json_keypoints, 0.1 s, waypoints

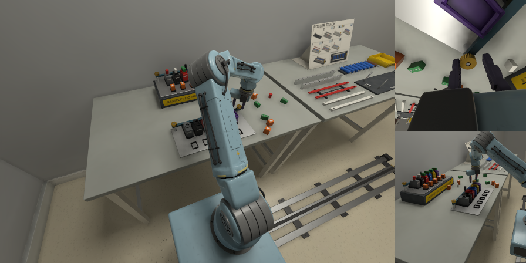R 526 -290 66, 0 0 -100, 71 71 0, 38. Base. Head -20 50. Camera 12 158 616, 60 -23 -77, -35 -94 0
{"arm": {"points": [526.4, -290.8, 185.7, 505.9, -310.9, 65.6, 546.7, -269.9, 65.7]}, "base": [0.0, 0.0, 0.000], "head": [-0.358, 0.872]}

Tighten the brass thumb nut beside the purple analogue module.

{"arm": {"points": [530.3, -295.5, 185.7, 518.8, -321.8, 65.7, 541.6, -268.6, 65.8]}}
